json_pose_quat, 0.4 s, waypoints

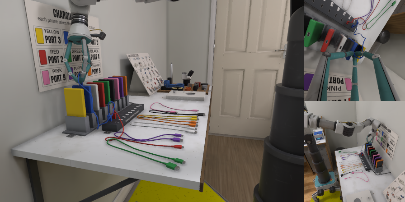R 681 -39 185, -12 30 -95, 2 95 30, 0, tips 0 -8 195, 3 4 200, -3 4 200. Base. Camera 214 562 286, 30 -92 -25, -95 -30 -2
{"arm": {"position": [0.681, -0.039, 0.185], "rotation": [0.058, 0.000, -0.986, -0.153], "gripper": 0.000, "thumb": [0.000, -0.008, 0.195], "index": [0.003, 0.004, 0.200], "middle": [-0.003, 0.004, 0.200]}, "base": [0.000, 0.000, 0.000]}

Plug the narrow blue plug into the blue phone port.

{"arm": {"position": [0.682, -0.040, 0.183], "rotation": [0.060, -0.006, -0.986, -0.154], "gripper": 0.072, "thumb": [0.000, 0.024, 0.180], "index": [-0.045, -0.026, 0.165], "middle": [0.044, -0.025, 0.165]}}
